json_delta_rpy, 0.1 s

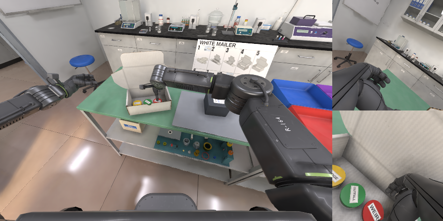R 616 55 862, 0 0 -100, 98 18 0, 57, tips 13 6 105, 18 74 105, 3 76 105, -10 76 102, -23 77 91. L 611 363 967, 59 -75 -29, -79 -62 2, 53, tips 13 -6 104, 18 -72 105, 3 -72 105, -10 -72 102, -23 -74 92. Base. Head 0 48. Camera 133 2 1274, 67 0 -75, 0 -100 0

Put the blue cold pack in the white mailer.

{"right": {"position": {"x": -3.2, "y": -8.1, "z": 15.2}, "grip": 0.74, "thumb": {"thumb_x": 0.0, "thumb_y": -3.8, "thumb_z": 0.2}, "index": {"index_x": 0.0, "index_y": 2.1, "index_z": 0.2}, "middle": {"middle_x": 0.0, "middle_y": 1.6, "middle_z": 0.0}, "little": {"little_x": 0.1, "little_y": 1.8, "little_z": 0.1}}, "left": {"grip": 0.65}}
